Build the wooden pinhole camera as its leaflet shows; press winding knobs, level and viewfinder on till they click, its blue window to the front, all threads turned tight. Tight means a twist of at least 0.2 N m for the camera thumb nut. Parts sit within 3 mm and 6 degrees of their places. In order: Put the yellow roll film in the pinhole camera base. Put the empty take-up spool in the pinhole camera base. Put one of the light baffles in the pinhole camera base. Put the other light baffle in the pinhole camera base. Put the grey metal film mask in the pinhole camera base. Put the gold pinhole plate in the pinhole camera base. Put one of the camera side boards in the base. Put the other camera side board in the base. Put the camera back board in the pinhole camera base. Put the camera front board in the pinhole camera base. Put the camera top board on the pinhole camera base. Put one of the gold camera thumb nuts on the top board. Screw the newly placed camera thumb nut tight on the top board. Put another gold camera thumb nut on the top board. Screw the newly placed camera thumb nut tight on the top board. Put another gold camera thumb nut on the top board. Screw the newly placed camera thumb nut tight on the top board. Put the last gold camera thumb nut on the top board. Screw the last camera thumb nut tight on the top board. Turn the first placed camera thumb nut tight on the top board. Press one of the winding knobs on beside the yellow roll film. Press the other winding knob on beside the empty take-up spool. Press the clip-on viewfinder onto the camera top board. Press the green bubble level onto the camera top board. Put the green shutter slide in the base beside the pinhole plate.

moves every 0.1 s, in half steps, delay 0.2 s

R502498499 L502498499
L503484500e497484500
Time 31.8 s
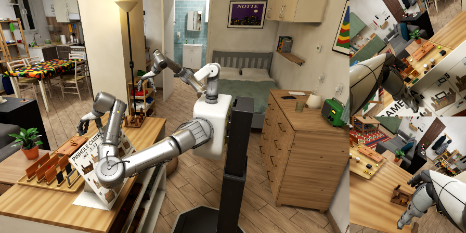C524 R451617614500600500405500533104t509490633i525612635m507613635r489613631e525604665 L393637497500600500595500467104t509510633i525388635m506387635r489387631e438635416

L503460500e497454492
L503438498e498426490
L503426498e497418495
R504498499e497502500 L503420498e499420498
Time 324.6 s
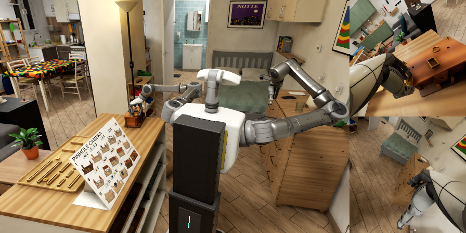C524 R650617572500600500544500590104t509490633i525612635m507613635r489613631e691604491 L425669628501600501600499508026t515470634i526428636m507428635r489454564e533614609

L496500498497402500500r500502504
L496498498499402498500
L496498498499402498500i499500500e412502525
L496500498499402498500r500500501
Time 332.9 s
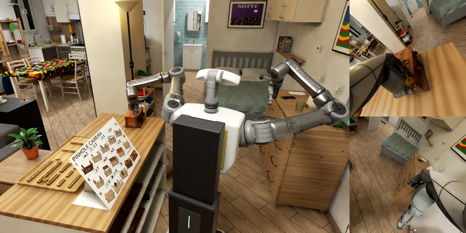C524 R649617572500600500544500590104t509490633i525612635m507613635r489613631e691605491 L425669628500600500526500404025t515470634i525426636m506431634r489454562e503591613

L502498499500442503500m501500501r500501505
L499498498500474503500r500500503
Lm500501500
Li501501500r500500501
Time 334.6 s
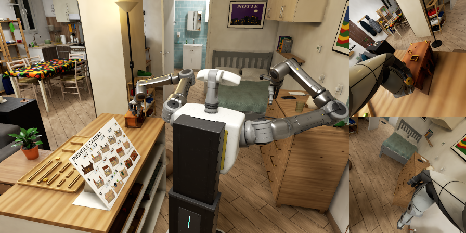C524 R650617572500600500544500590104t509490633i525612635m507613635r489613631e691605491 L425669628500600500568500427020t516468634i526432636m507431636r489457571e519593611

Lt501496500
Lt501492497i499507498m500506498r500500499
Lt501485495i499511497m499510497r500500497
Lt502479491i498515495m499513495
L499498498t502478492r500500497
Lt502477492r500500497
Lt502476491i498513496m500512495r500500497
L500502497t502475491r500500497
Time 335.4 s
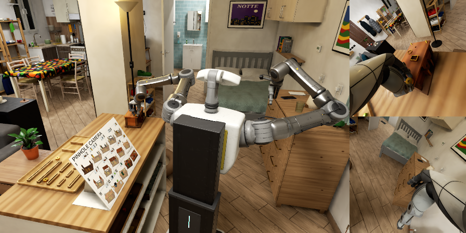C524 R650617572500600500544500590104t509490633i525612635m507613635r489613631e691605491 L425669628500600500568500427016t516465634i526434635m506432635r489457568e519593611

L500504497500504500500t502475490i498514495r500499497
L500504497500516500500t502474490m499513495r500499497e485500503
L499504498500530500500t502472488i497516494m499515494r500499497
L499504498500538500500t502470487i497517494r500499498
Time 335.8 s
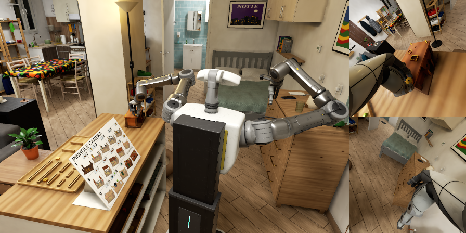C524 R650617571500600500544500590104t509490633i525612635m507613635r489613631e691605491 L425669628500600501567501426015t516464634i526434635m507432635r489456564e519593611

L498504497500538500500t502469487
L499504498499526498500t502469487r499498499
Lt502469487
Lt502469486i496518493
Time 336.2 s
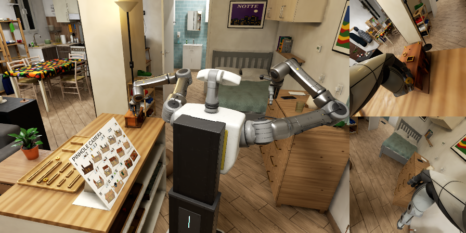C524 R650617571500600500544500590104t509490633i525612635m507613635r489613631e691605491 L425669628499600500550501413015t516464634i526433636m506433635r489455561e513592612

L502504499502502499500t502469487
Lt502469487m500512495
Lt502469487i497519493
L502502499500504500500t502469487
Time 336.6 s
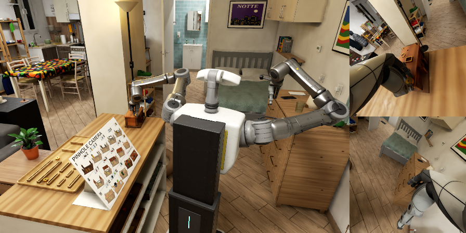C524 R650617571500600500544500590104t509490633i525612635m507613635r489613631e691605491 L425670628500600500545501411015t516465634i526433636m506434634r488453560e512592613

L502502499499516498500t502469487e487496502
L503504500499528498500t502469486
L502504499500524500500t502469486m500511495
Lt502469487
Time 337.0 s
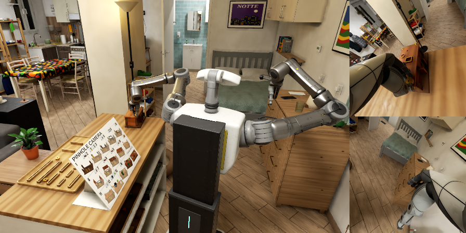C524 R650617571500600500544500590104t509490633i525612635m507613635r489613631e691605491 L425670628500600501542501409015t516465634i526433636m506435634r488453560e510592613

Lt501469487m500510496
Lt501469487
L503502500499504498500t501469486
L503502500499518498500t501469487
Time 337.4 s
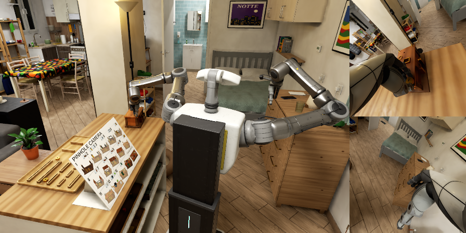C524 R650617571500600500544500590104t509490633i525612635m507613635r489613631e691605491 L425670628499600501533501405014t516464634i526433636m506436634r488453560e508591613

L504502499500528500500t501469487m500509496
L504502499500524500500t501469486
L502502499t501469486
Lt501470486
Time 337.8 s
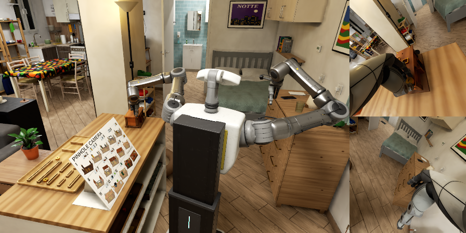C524 R650617571500600500544500590104t509490633i525612635m507613635r489613631e691605491 L425670628500600501523501403014t516464634i526433636m506436634r488453560e505592613

Lt501470487i496520492
L503502500499504498500t500470487
L503502500499518498500t500470487
L503502500500530500500t500470487e477498502
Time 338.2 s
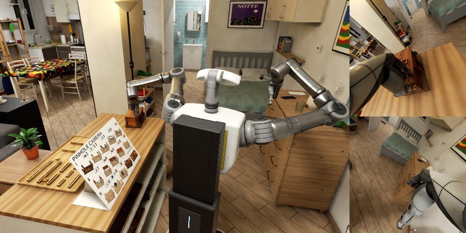C524 R650617571500600500544500590104t509490633i525612635m507613635r489613631e691605491 L425670628500600501519501402013t516464633i526433636m506436634r488453560e504592614

L502502499500524500500t500470487
Lt500470487
Lt500470487m501508497
Lt500470487
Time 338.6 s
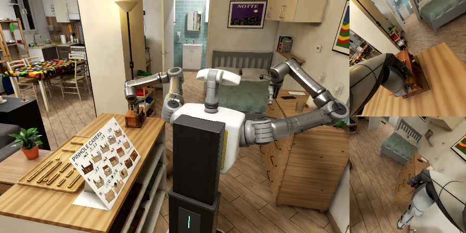C524 R650617571500600500544500590104t509490633i525612635m507613635r489613631e691604491 L425670628500600500507500400013t516464633i526433636m506436634r488453560e500591614

L504502499500506500500t500470487
L504502499500518500500t499470487
L504502499500530500500t499470487
L503502500499526498500t499470487
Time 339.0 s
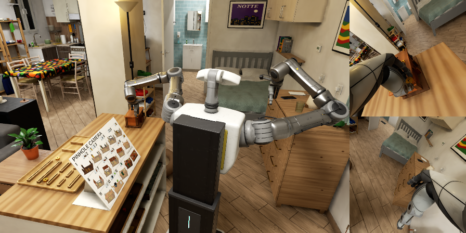C524 R650617571500600500544500590104t509490633i525612635m507613635r489613631e691604491 L425670628499600500504500400014t516464633i526432636m506436634r488453560e500591614

Lt499470487i497521492
Lt499470487m500507498
Lt499470487m500506498
Lt499470487m500505498
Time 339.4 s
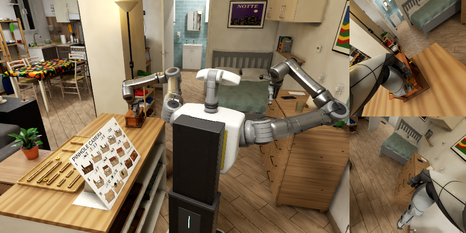C524 R649617571500600500544500590104t509490633i525612635m507613635r489613631e691604491 L425670628500600500492500400013t516464633i526432636m506437634r488453560e497592614

Lt499470487
L504502499t499484495i498511497m500503499
L504500499t500499500i500501500m500501500
Lt500501500i500499500m500499500
L505498497
L505498497500498500500t500500499i500499500m500498500
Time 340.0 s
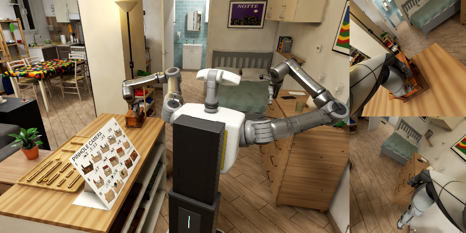C524 R650617571500600500544500590104t509490633i525612635m507613635r489613631e691604491 L425670628500600500491500400015t516465634i526431636m506437634r488453560e496592614

L505496497502490499500i500499500m500498501
L503496498502470499500t499504500i500495500m500494501
L503498498500444500500t499505500m501491500r500502505
L503498498498426501500i499498499m501492500r501503507e582500492
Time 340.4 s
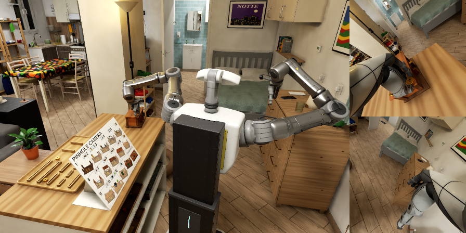C524 R650617572500600500544500590104t509490633i525612635m507613635r489613631e691604491 L426670628500600500494500400018t516467633i526430636m506436634r488453560e497591614

L503496498500418500500t500501501i499501500m501497501r501503507
L503496498500416500500i500502500r500501506
L502498499500416503500i500501500r500500504
L500498500500436503500e570516485
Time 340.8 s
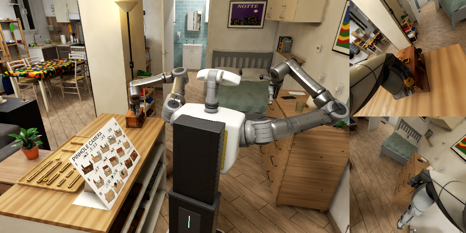C524 R650617572500600500544500590104t509490633i525612635m507613635r489613631e691605491 L426669628501600500539500408029t515472634i526426635m507427635r489456567e510591613

L500498500500466503500
hold
hold
hold
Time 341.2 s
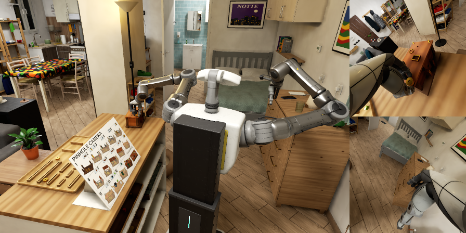C524 R650617572500600500544500590104t509490633i525612635m507613635r489613631e691605491 L427669628501600501575500433028t515471634i526427635m507428636r489456571e522593610

hold
hold
L498500497
hold
hold
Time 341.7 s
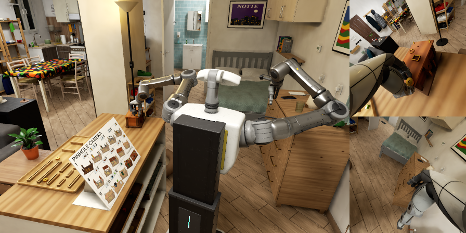C524 R650617572500600500544500590104t509490633i525612635m507613635r489613631e691605491 L427669628500600500575500434028t515471635i526427635m507428636r489456571e523594610

hold
L502498496t501496500i500504500m500504500
L503498498t501494500i500505500m500506500
L503498498i500505500m500506500
Lt501495500i500506500m500503500
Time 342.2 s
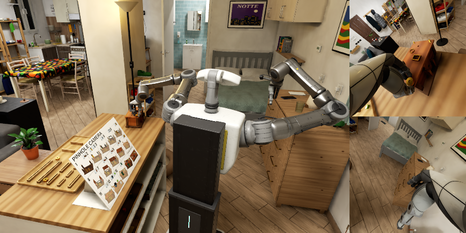C524 R650617572500600500544500590104t509490633i525612635m507613635r489613631e691605491 L427669628500600500575500434026t515470634i526428636m507428636r489456571e523594610

Lt501494498i499504499m500504498
Lt502482494i498509497m499510496r500500498
Lt503470487i497515494m499516492r500500497
Lt502475490i498512495m499513494r500500497
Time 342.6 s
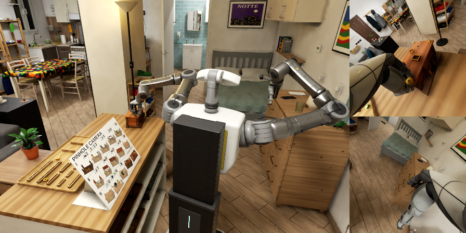C524 R650617572500600500544500590104t509490633i525612635m507613635r489613631e691605491 L427669628500600500575500434018t516466634i526432636m507432636r489456571e523594610

Lt502478492i498511496m500511495r500500497
Lt502479492r500500497
Lt501479492r500500497
Lt501478492r500499497
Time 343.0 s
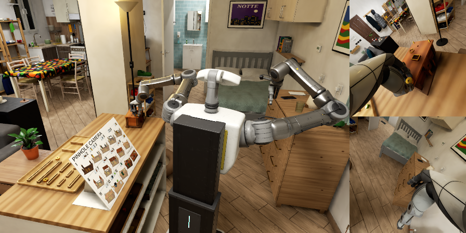C524 R650617572500600500544500590104t509490633i525612635m507613635r489613631e691605491 L427669628500600500575500434015t516464634i525433635m506433635r489456567e524594610

Lt501478492r500499497
Lt501478492r500499497
L499496498t501478492
Lt501478492r500499498
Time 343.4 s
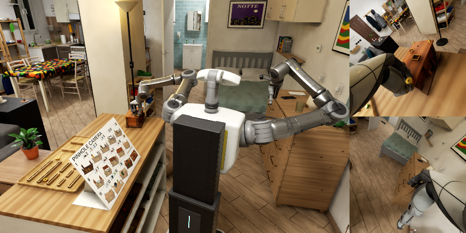C524 R650617572500600500544500590104t509490633i525612635m507613635r489613631e691605491 L427669628500600500575500434015t516464634i525433635m506433635r489455563e524594610

Lt501478492
Lt501478492r500498499
Lt501478492
Lt501478492
L500498497t501478492
L500502497t501478492
L499504498500508500500t500478492
L499502498500524500500t500478492
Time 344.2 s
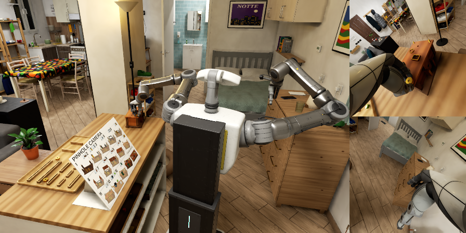C524 R650617572500600500544500590104t509490633i525612635m507613635r489613631e691605491 L427669628500600500575500434015t516464634i525433635m506433635r489453560e524594610

L498502497502534499500t501475490i498513495m500513494
L498502497502540499500t501472489i498515495m500514494
L498502497500532500500t502469487i498517494m499516493
L499502498500518500500t502469487
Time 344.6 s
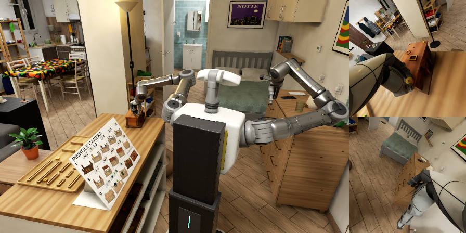C524 R650617571500600500544500590104t509490633i525612635m507613635r489613631e691605491 L427670628500600500563501423016t516465634i525432635m507433635r489453560e520593611

Lt501469487
Lt501469487m501511495
Lt501469486i497518493m501509495
L499498498500500500500t501469486
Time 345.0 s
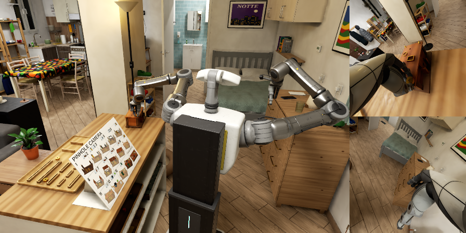C524 R650617571500600500544500590104t509490633i525612635m507613635r489613631e691605491 L426670628499600500554501416013t516464634i526432635m506438634r489453560e516593612

Lt501469487m500509496
Lt501470487
Lt501470487
L499498498t501470487
Lt501470487
Lt501470487
Lt501469487m499508496
Lt501470487
Lt501470487
Lt500470487
Lt500470487i497519493
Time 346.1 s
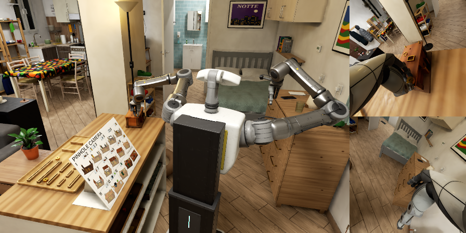C524 R650617571500600500544500590104t509490633i525612635m507613635r489613631e691605491 L426670627499600500554501416013t516464634i526432635m506438634r489453560e516593612

Lt500475490i497515495m500506497
Lt500490497i499506498m500502499
Lt500501500i499500500m500499500
Li500499500
Lm500499500
Lt500500499i500499500m500499500
Lt500502500i500498500m500497500
Lt499507500i499493500m500491501r500501503
Lt499507500m501488501r500501505
Li499497500m501492501r500501506
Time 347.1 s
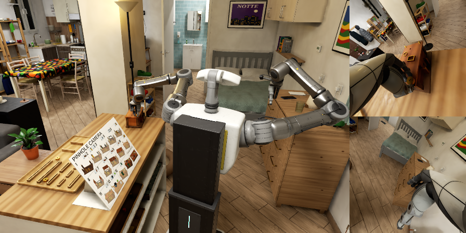C524 R650617572500600500544500590104t509490633i525612635m507613635r489613631e691605491 L426670628499600500554501416020t516467634i526429636m506435634r489453560e516593612

Li500501500m501497501r500501506
Lt500500501i500502500r500502505
Lm500501500r500502504
Lt500499500
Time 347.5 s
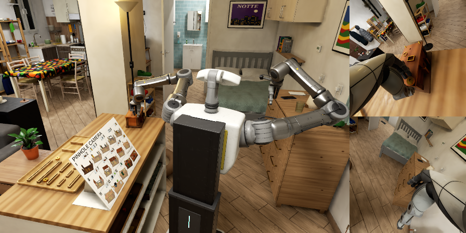C524 R650617572500600500544500590104t509490633i525612635m507613635r489613631e691605491 L426670628499600500554501416033t515474634i526425636m507425635r489455568e516593612

hold
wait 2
L502482499499500498500
L504464499
L506454501
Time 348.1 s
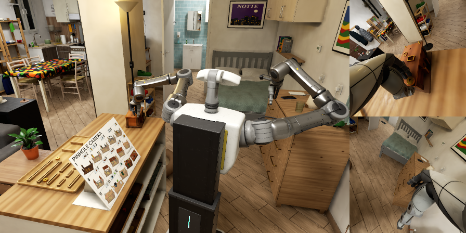C524 R650617572500600500544500590104t509490633i525612635m507613635r489613631e691605491 L426670628499600500554501416031t515473634i526426636m507426635r489457571e516593612

L502458499
L499472498
L499488498
hold
